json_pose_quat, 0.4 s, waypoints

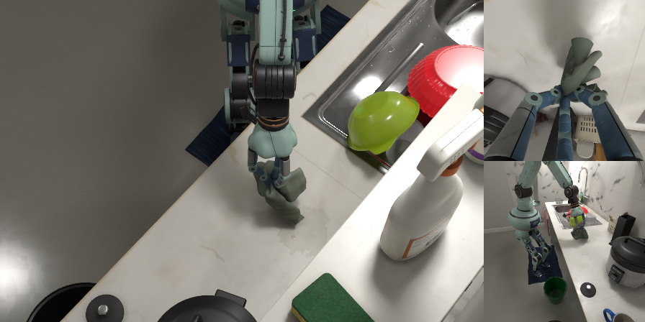R 584 -61 927, 36 -4 -93, -2 100 -5, 1, tips 0 -6 147, 6 7 146, -8 6 147. Camera 1277 -142 2401, -45 1 -89, 8 100 -2
{"arm": {"position": [0.584, -0.061, 0.927], "rotation": [0.183, -0.015, 0.983, -0.025], "gripper": 0.001, "thumb": [0.000, -0.006, 0.147], "index": [0.006, 0.007, 0.146], "middle": [-0.008, 0.006, 0.147]}}

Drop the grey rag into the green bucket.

{"arm": {"position": [0.514, -0.133, 0.953], "rotation": [0.167, 0.051, 0.984, -0.046], "gripper": 0.046, "thumb": [0.000, 0.027, 0.122], "index": [-0.029, -0.017, 0.110], "middle": [0.029, -0.017, 0.110]}}
